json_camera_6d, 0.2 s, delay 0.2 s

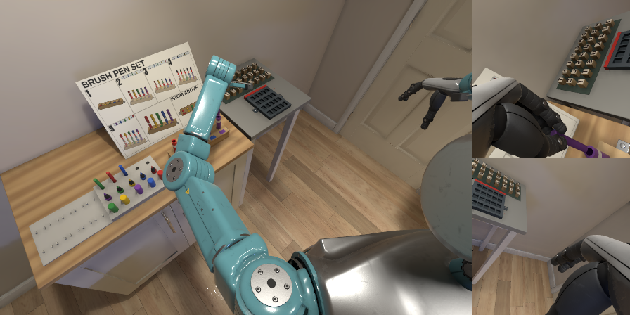R 531 -140 667, -6 56 83, -10 -83 55, 96, tips 15 -12 123, 21 106 124, 4 106 125. L -65 -209 806, -10 53 84, 18 84 -51, 1, tips 15 -38 124, 24 -53 126, 6 -56 125. Base. Camera 742, 6 -56 -82
{"right": {"position": [0.531, -0.140, 0.667], "rotation": [-0.993, 0.054, -0.107, -0.104, -0.827, 0.553], "gripper": 0.096, "thumb": [0.015, -0.012, 0.123], "index": [0.021, 0.106, 0.124], "middle": [0.004, 0.106, 0.125]}, "left": {"position": [-0.065, -0.209, 0.806], "rotation": [0.978, -0.106, 0.178, 0.184, 0.841, -0.509], "gripper": 0.001, "thumb": [0.015, -0.038, 0.124], "index": [0.024, -0.053, 0.126], "middle": [0.006, -0.056, 0.125]}, "base": [0.000, 0.000, 0.000]}

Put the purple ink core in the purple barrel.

{"right": {"position": [0.531, -0.140, 0.667], "rotation": [-0.993, 0.054, -0.107, -0.104, -0.827, 0.553], "gripper": 0.096, "thumb": [0.015, -0.012, 0.123], "index": [0.021, 0.106, 0.124], "middle": [0.004, 0.106, 0.125]}, "left": {"position": [-0.065, -0.203, 0.815], "rotation": [0.977, -0.096, 0.192, 0.184, 0.838, -0.513], "gripper": 0.000, "thumb": [0.015, -0.044, 0.122], "index": [0.023, -0.050, 0.124], "middle": [0.006, -0.053, 0.124]}, "base": [0.000, 0.000, 0.000]}
